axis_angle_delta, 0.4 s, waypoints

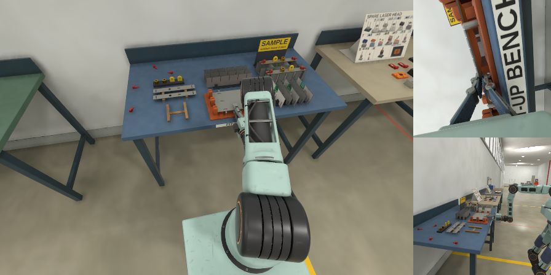R 667 -179 32, 100 -1 -1, -1 0 -100, 2. Base. Camera -7 120 729, 58 -12 -81, -20 -98 0

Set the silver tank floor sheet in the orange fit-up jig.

position: -0.1 0.0 0.5; rotation: 0.18 0.98 0.00 2.0; gripper: 1.3
base: 0.0 0.0 0.0
